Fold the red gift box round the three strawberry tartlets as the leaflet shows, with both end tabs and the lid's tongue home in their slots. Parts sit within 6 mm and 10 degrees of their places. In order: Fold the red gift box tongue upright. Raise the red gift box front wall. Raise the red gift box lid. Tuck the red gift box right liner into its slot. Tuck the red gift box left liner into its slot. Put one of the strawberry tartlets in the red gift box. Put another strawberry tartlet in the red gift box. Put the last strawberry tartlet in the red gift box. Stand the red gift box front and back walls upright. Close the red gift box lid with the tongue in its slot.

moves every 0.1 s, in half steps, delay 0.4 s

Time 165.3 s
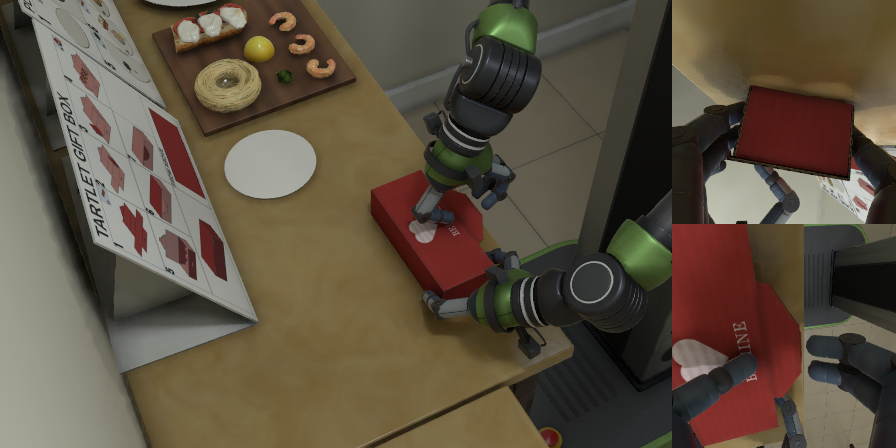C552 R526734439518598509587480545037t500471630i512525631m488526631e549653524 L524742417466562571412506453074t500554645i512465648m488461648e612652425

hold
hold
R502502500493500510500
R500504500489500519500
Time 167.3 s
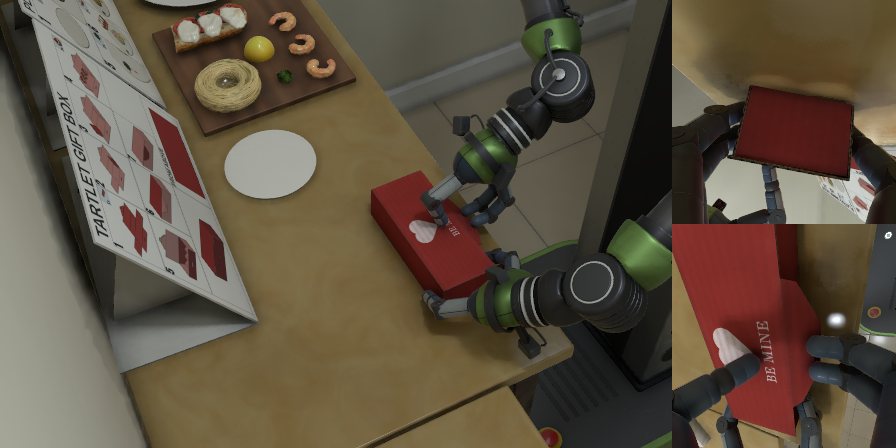C552 R522738437465592481582540542036t500473629i512525630m488527630e543652529 L524742417466562571412506453075t500554645i512464648m488461648e612652425

Ri500501501
hold
hold
R500502502498500508500
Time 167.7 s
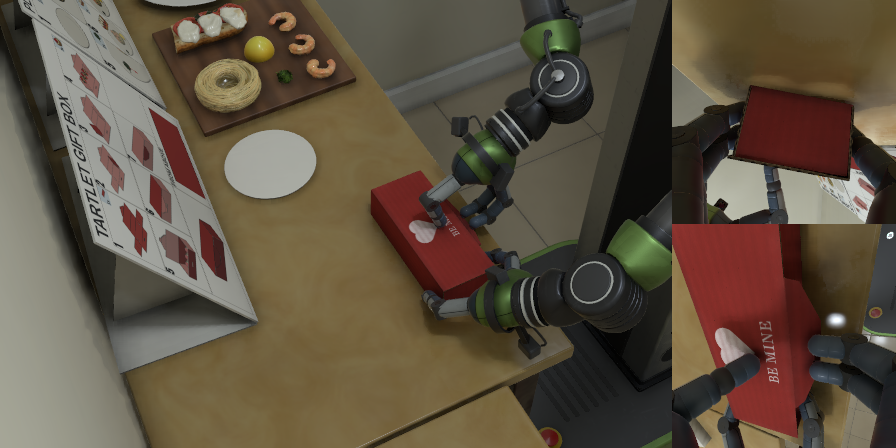C552 R521738437466592482582539542036t500473629i512526631m488527631e544652529 L524742417466562571412506453075t500554645i512464648m488461648e612652425

R502504502493500516500
R502504502489500521500
R504506502489500523500
R502506502487500525500
R502508502487500525500
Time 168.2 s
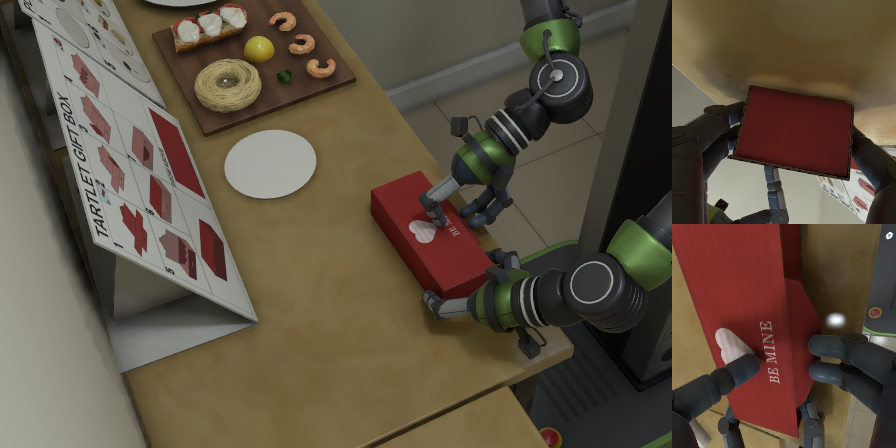C552 R521738437465592482582539542036t500473629i512527631m488527631e544652529 L524742417466562571412506453075t500554645i512464648m488461648e612652425

R500504500493500512500
R498500498502500496500
hold
R498498500i500499499
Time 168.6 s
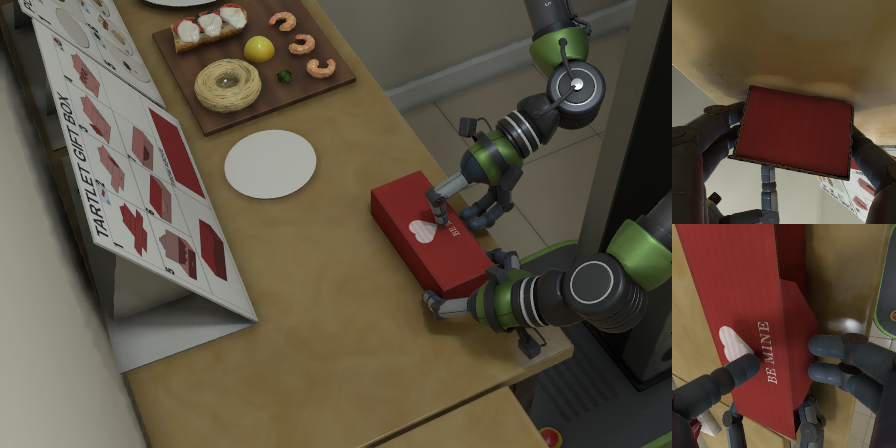C552 R521738437454585476576552539036t500473629i512527631m488526630e542653527 L524742417466562571412506453075t500554645i512464648m488461648e612652425

hold
hold
hold
R504502502493500512500
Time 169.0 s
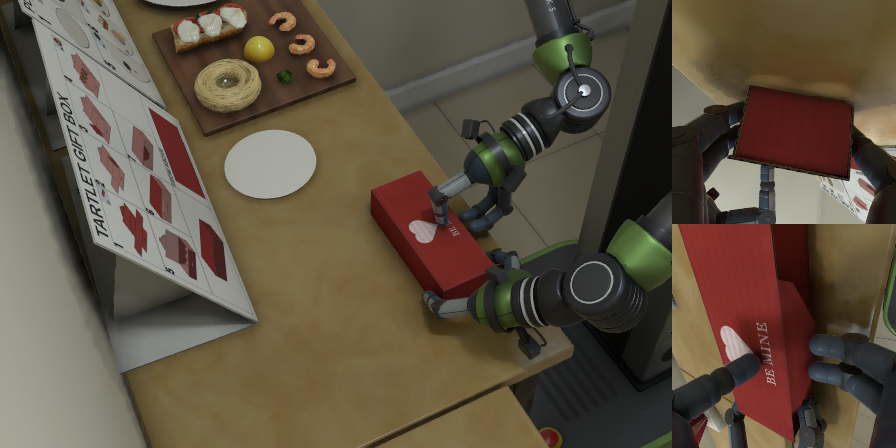C552 R521739437451584475575555538037t500473629i512527632m488527631e542653526 L524742417466562571412506453075t500554645i512464648m488461648e612652425

R506506502489500523500
R508508504484500533500
R506506502484500531500m500499500
R504502500489500521500
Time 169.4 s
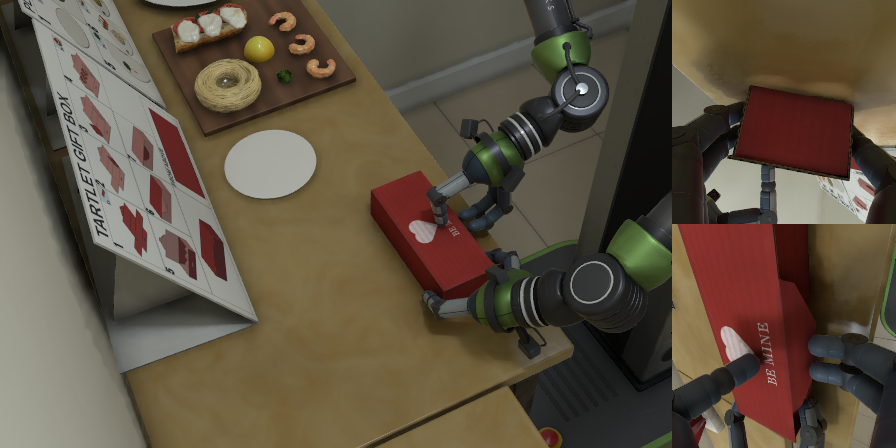C552 R521739437452584475575554538036t500473629i512526631m488527631e542653526 L524742417466562571412506453075t500554645i512464648m488461648e612652425

R502500500496500508500
R498498500502500494500
R496498500509500484500m500500501
hold
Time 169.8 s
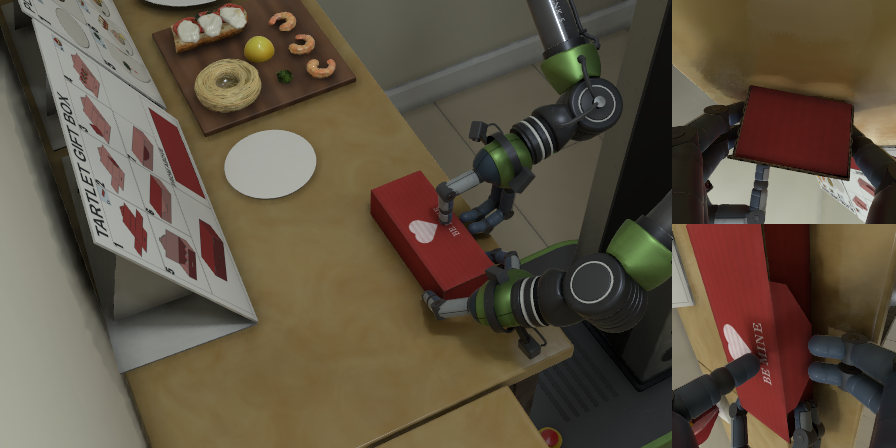C552 R522739437440574469566567534036t500473629i512526630m488526630e543654521 L524742417466562571412506453075t500554645i512464648m488461648e612652425

R498498500504500492500m500501501
R500498500
hold
hold
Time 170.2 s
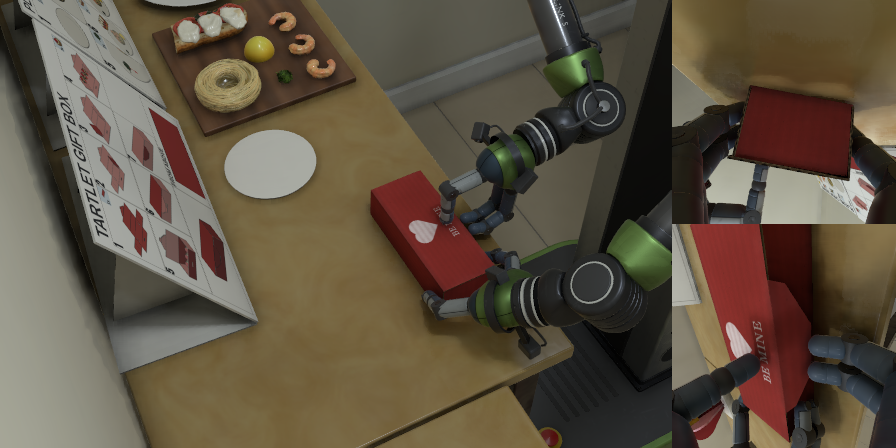C552 R522739437440574469566568533036t500473629i512526630m488526630e543654521 L524742417466562571412506453075t500554645i512464648m488461648e612652425

hold
R498500500502500492500m500499500
R498498500507500486500
R496496500509500482500
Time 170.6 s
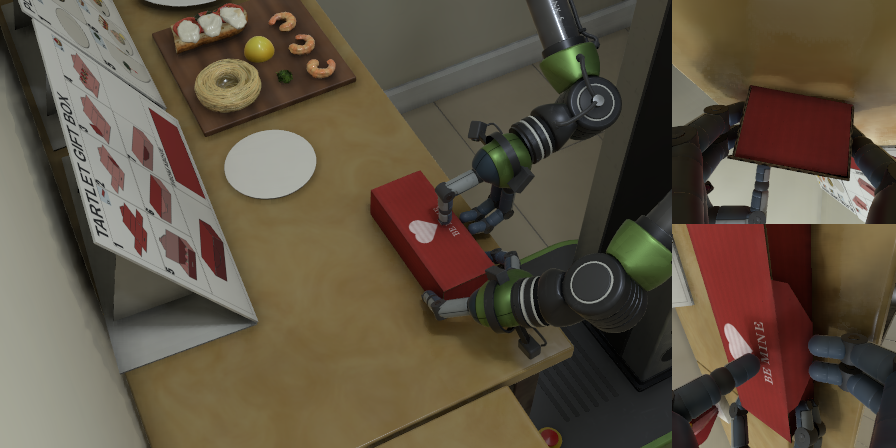C552 R521739437443576471568564535036t500473629i512526630m488527631e542653522 L524742417466562571412506453075t500554645i512464648m488461648e612652425

R498494498509500482500
hold
hold
hold
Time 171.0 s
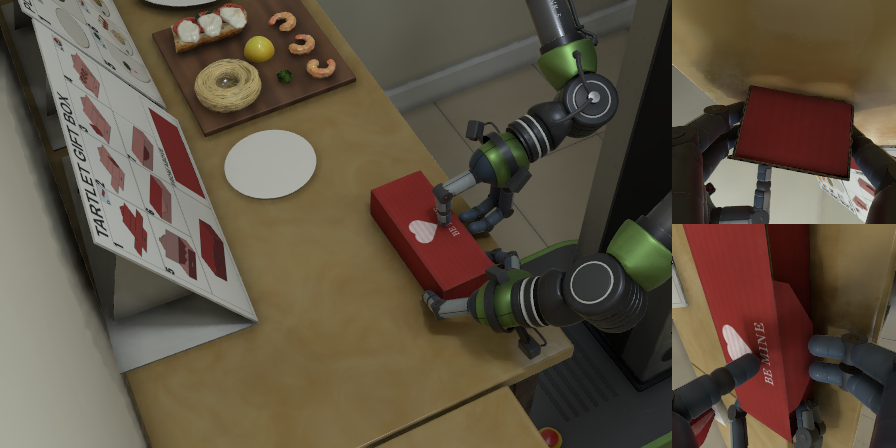C552 R521739437446580472571560536036t500473629i512526630m488527631e542653524 L524742417466562571412506453075t500554645i512464648m488461648e612652425

R500500500m500498499
hold
hold
hold
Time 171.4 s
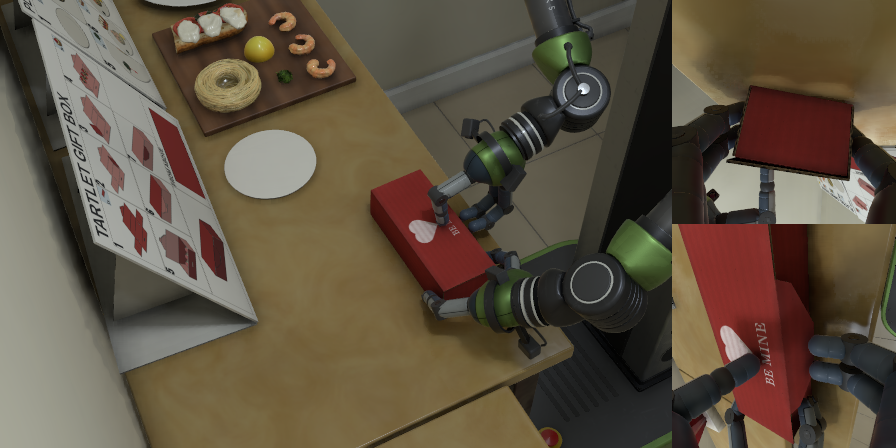C552 R521739437452584475575554538036t500473629i512526630m488527631e542653526 L524742417466562571412506452075t500554645i512464648m488461648e612652425

R496500500
R494500498498500502500
R492502498498500504500
R490502495
R490504495498500504500
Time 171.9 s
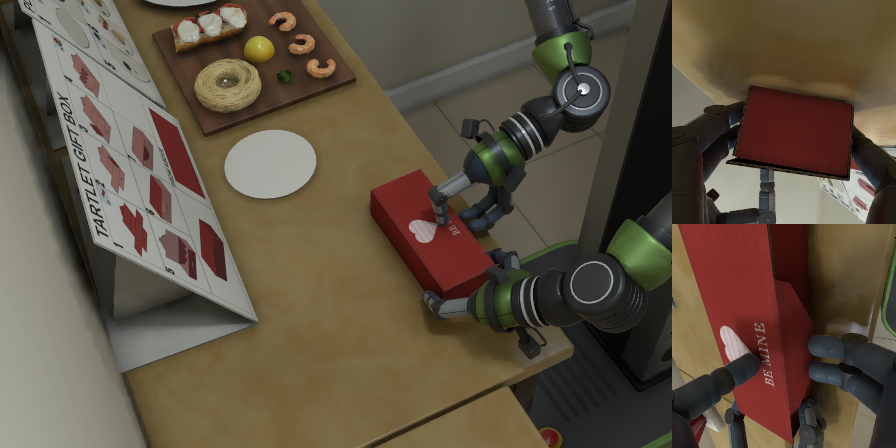C552 R521739437452584475575555538036t500473629i512526630m488526630e542653526 L524742417466562571412507452075t500554645i512464648m488461648e612652425

R490504495498500504500
R492502496
R492502498500500504500
R494502498t500499501
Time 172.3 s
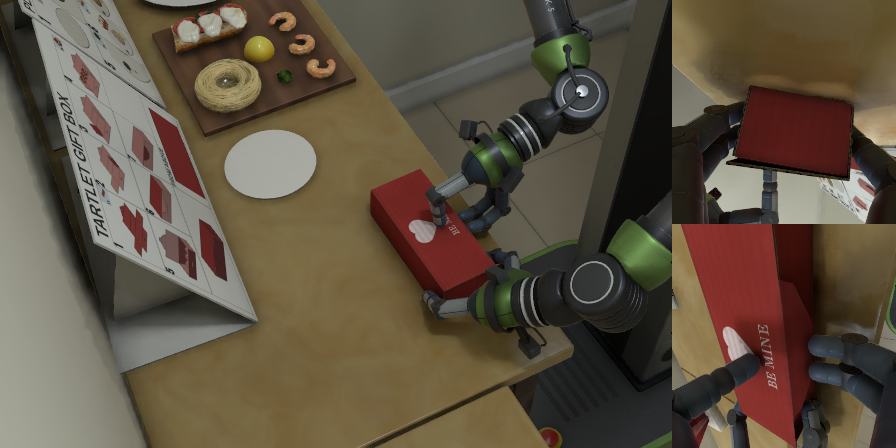C552 R520739436450583474574556538036t500473629i512526630m488526630e543653526 L524742417466562571412507452075t500554645i512464648m488461648e612652425

L502500502
Ri500499500m500497500
hold
Ri500498500
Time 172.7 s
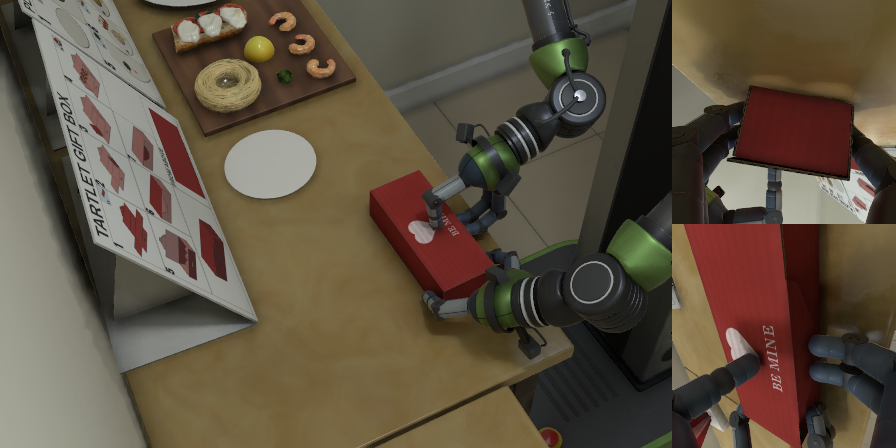C552 R519739436449582473573558537037t500473629i512527630m488527630e543653525 L524742417466562570412507452075t500554645i512464648m488461648e612652425

Rm500496500
Rt500501500
R496500498498502502500
hold
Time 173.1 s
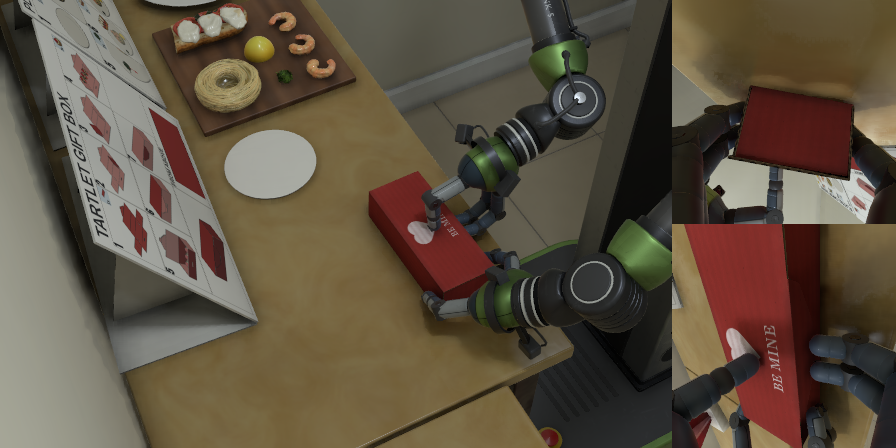C552 R518739436448581473572558537038t500472630i512527631m488527631e543653524 L524742417466562570413507452075t500554645i512465648m488461648e612652425

R496500498m500496499
R500498500498500502500i500498499
R504498502498500506500
R510496505495500510500m500495499
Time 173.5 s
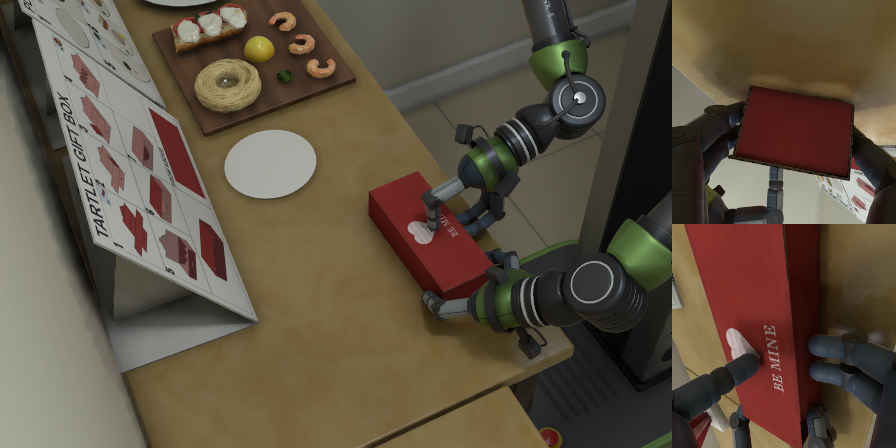C552 R518739435448581473572558537037t500473630i512527631m488527631e543653524 L524742417466562570413507452075t500554645i512465648m488461648e612652425

R514496507495500512500
R514496507495500510500
R510496505i500501500m500498499
Rm500502500
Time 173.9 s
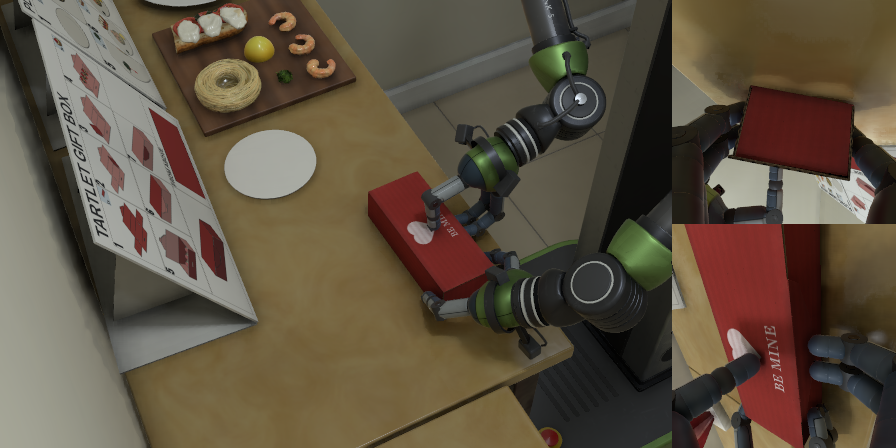C552 R518739436447580473572560536036t500473630i512526631m488527631e543653524 L524742416466562570413506452075t500555645i512465648m488461648e612652425

Rm500503501
Rm500503501
hold
hold
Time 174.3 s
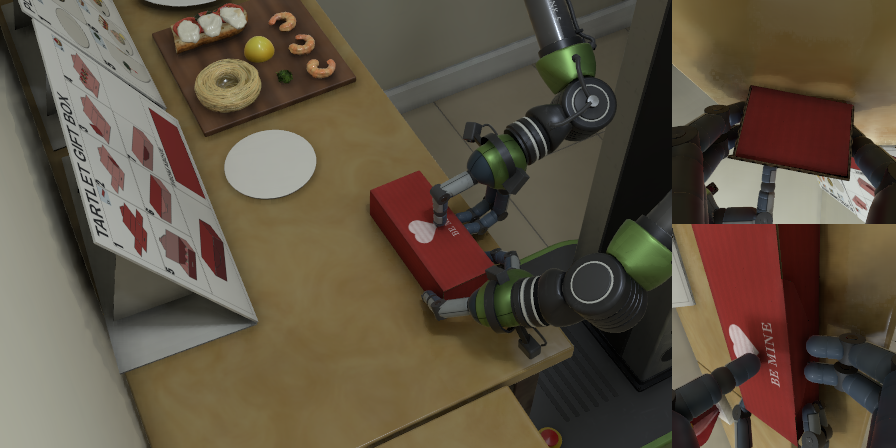C552 R520739436443576471568565535033t500473630i512525630m488523630e543653522 L524742417466562571412506452075t500554645i512465648m488461648e612652425

Rm500501500
R508494504500500498500 Lt500490501i500514498m500501500
R517484513502500494500 Lt500499500i500501500m500500501
R525472519505500490500 Lt500501500i500499500m500498500
R527462524507500488500 Lt500502500i500497500m500497500
R523454523507500486500 L505498490498502500500t500503500i500497500m500496499
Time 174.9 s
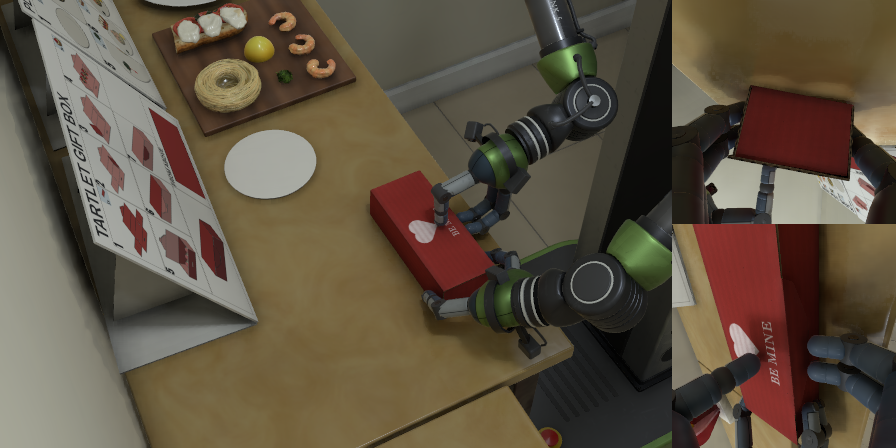C552 R520738436442576471568565535035t500473630i512526630m488526631e543653522 L524742417466562571412506453075t500554645i512465648m488461648e612652425

R517450523507500486500 L514494471498504500500t500507500i500489499m500488499
R509448523507500484500 L519486451498506502500t500514500i500475498m500480498
R503450524507500484500 L520476437498504502500t500514501i500474498m500478498
R497448522509500484500 L516464435496502502500t500509501
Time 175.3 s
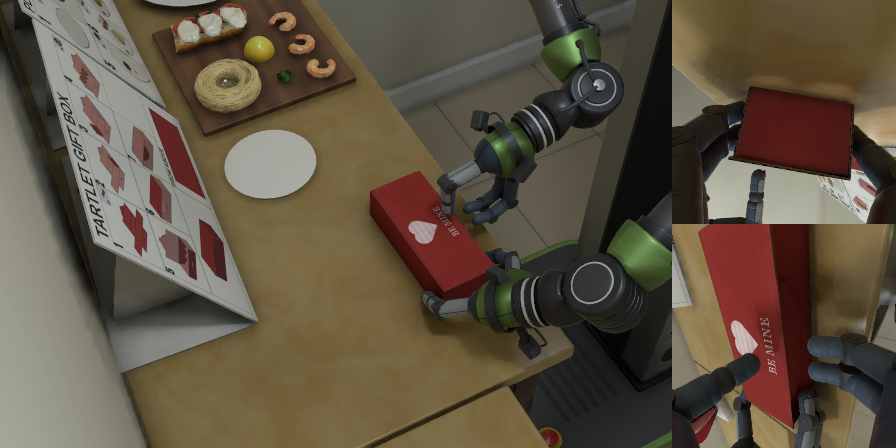C552 R523735439446579472571561536036t500473630i512526630m488526631e540653527 L524742417466562571412506453079t500557645i512462648m488459649e612652425

R493448522509500482500 L516452437496500502500t500500501m500492499
R491448522509500482500 L517440447t500495500
R489450523509500480500 L518432457i500499500
R489458517507500484500 L516440471
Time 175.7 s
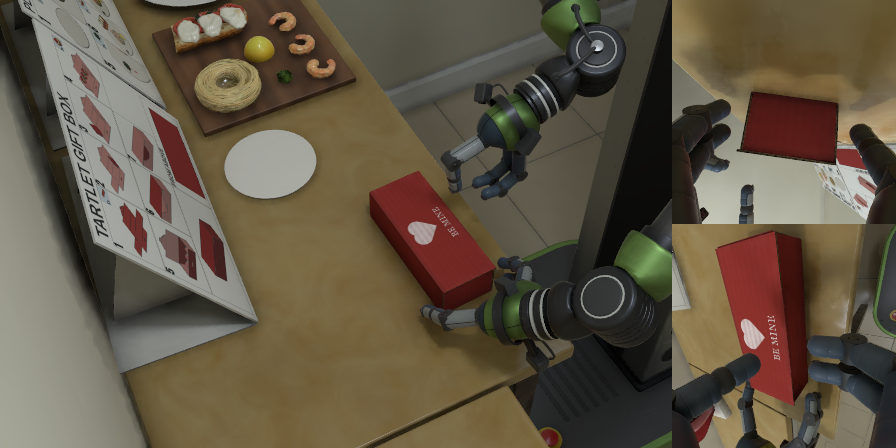C552 R526727443453585476576553538036t500473630i512526630m488526631e537651535 L527741410468563571411505455111t500570645i512442647m488442647e610652426

R493472512505500490500 L509462482
hold
hold
hold
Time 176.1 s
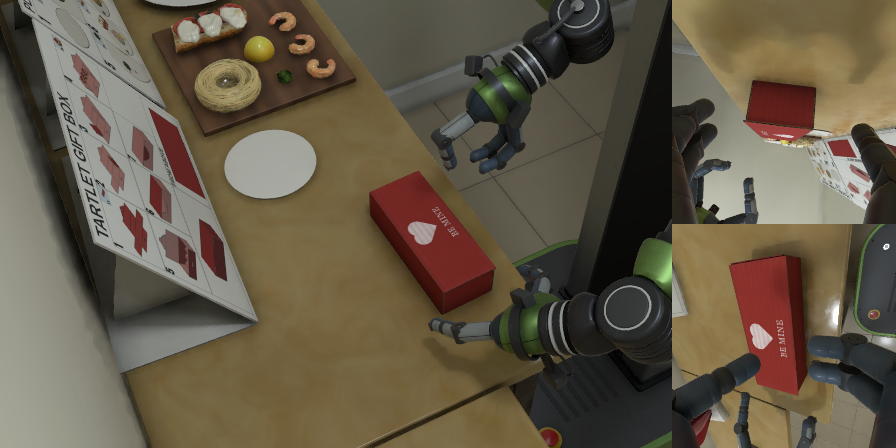C552 R524718447463591481581542541036t500473630i512526630m488526631e537648543 L529732401467564569411504454117t500568646i512434646m488434646e608652429

hold
R499486510500498500500t500496500i500504501m500504500
R499474520500496500500t500487508i500512509m500512508
R499474520t500479516i500516515m500515515
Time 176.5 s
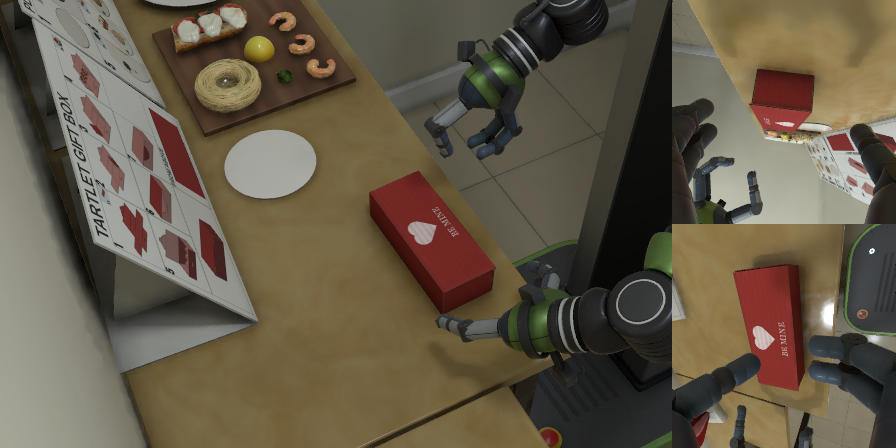C552 R523715448467593482583538542036t500473630i512526630m488526631e539647546 L530727398467564569411504454116t500567645i512434646m488434646e608651431

Ri500513513m500513513
hold
Rt500497502i500506503m500506503
hold
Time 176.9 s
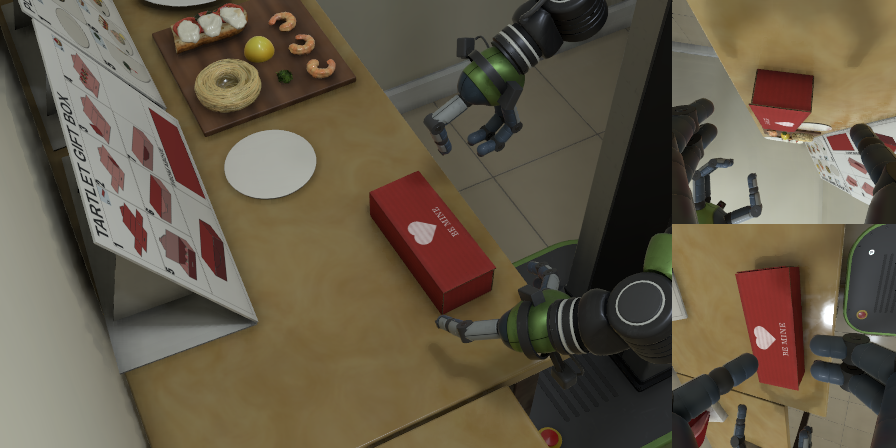C552 R523713449467593482582538543044t500469631i512530633m488530633e538646548 L530727398467564570411504455116t500567645i512434646m488434646e608651431

hold
hold
hold
hold
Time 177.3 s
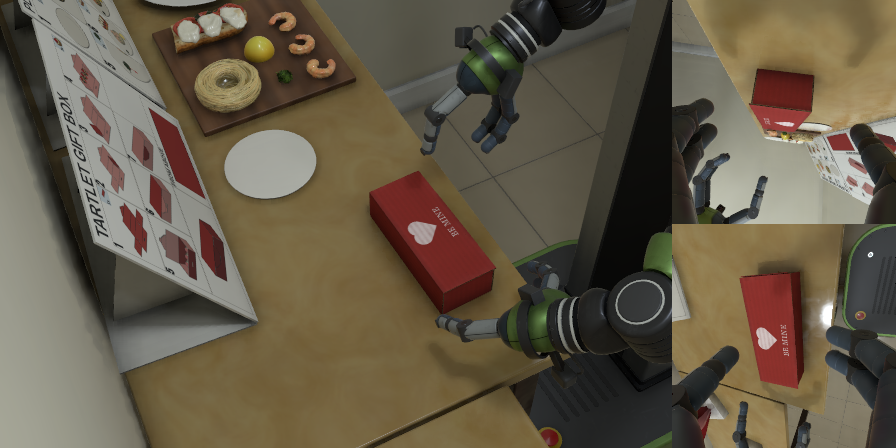C552 R523711451467593482582538543075t500452645i512544646m488544646e538645550 L530727398467564570411504455116t500567645i512434646m488434646e608652431

hold
hold
hold
hold
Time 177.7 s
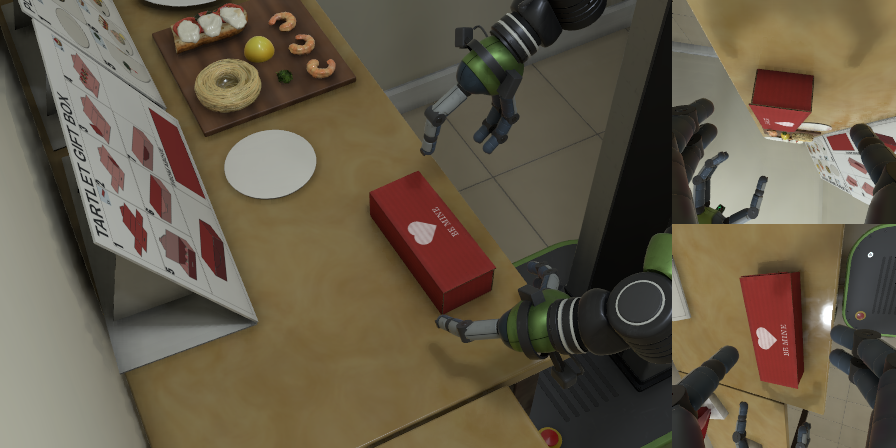C552 R523711451467593482582538543078t500452645i512547646m488547647e538645550 L530727398467564570411504455116t500567645i512434646m488434646e608651431

hold
hold
hold
hold
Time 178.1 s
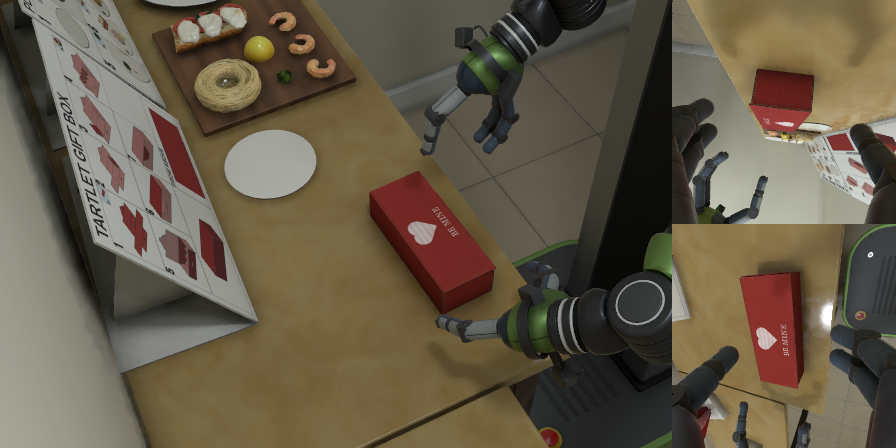C552 R523711451467593482582538543078t500452645i512547646m488547647e538645550 L530727398467564570411504455116t500567645i512434646m488434646e608651431

done
